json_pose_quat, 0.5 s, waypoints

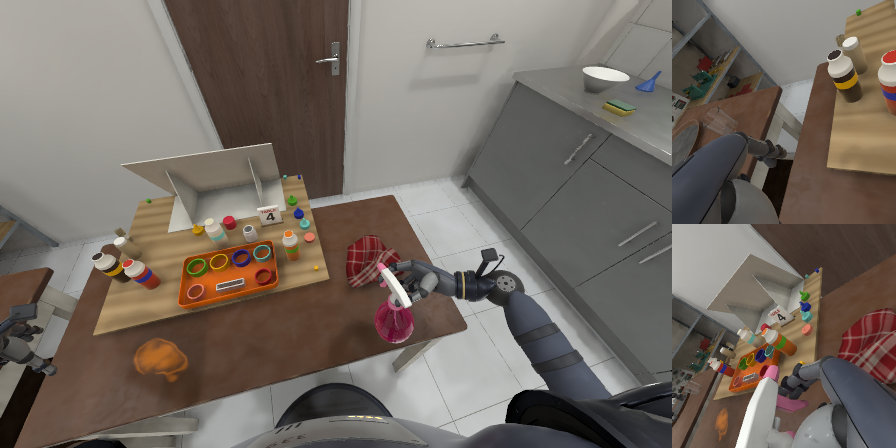R 352 -153 184, -31 93 -17, 93 26 -27, 57, tips 14 11 124, 24 79 125, 7 88 125, -10 43 56, -22 42 51. L 298 584 151, 0 0 -100, -66 -75 0, 96, tips 14 9 124, 25 -104 125, 6 -102 126, -10 -40 66, -22 -39 59. Base. Camera 127 -7 701, 63 -6 -77, -9 -100 0
{"right": {"position": [0.352, -0.153, 0.184], "rotation": [0.570, -0.529, -0.552, -0.300], "gripper": 0.057, "thumb": [0.014, 0.011, 0.124], "index": [0.024, 0.079, 0.125], "middle": [0.007, 0.088, 0.125], "ring": [-0.010, 0.043, 0.056], "little": [-0.022, 0.042, 0.051]}, "left": {"position": [0.298, 0.584, 0.151], "rotation": [0.001, 0.936, -0.352, 0.001], "gripper": 0.096, "thumb": [0.014, 0.009, 0.124], "index": [0.025, -0.104, 0.125], "middle": [0.006, -0.102, 0.126], "ring": [-0.010, -0.040, 0.066], "little": [-0.022, -0.039, 0.059]}, "base": [0.000, 0.000, 0.000]}

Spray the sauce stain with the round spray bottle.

{"right": {"position": [0.315, -0.042, 0.186], "rotation": [0.608, -0.521, -0.574, -0.172], "gripper": 0.042, "thumb": [0.017, 0.020, 0.123], "index": [0.023, 0.072, 0.124], "middle": [0.007, 0.086, 0.125], "little": [-0.021, 0.042, 0.051]}, "left": {"thumb": [0.015, 0.013, 0.123], "index": [0.024, -0.106, 0.124], "middle": [0.006, -0.106, 0.125], "ring": [-0.010, -0.041, 0.066], "little": [-0.021, -0.039, 0.059]}}
